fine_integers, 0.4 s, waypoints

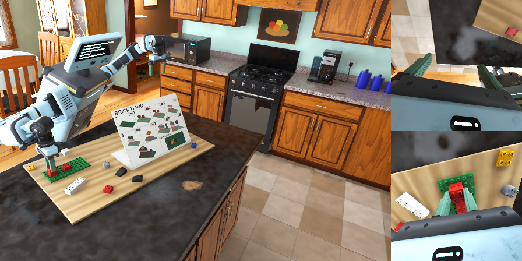R 247 -561 61, 0 0 -100, -86 51 0, 31. L 470 302 293, 0 0 -100, -47 -88 0, 110. Base. Camera 1025 -1449 831, -13 87 -47, 98 18 7
24717,-56112,6075,-15550,27257,-18,3055,47043,30225,29297,30455,-7583,-34,11000,0,0,0

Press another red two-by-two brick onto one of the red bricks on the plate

24612,-56139,4880,-15695,27248,-40,0,47094,30194,29356,30475,-7591,-5,11000,-14,22,1
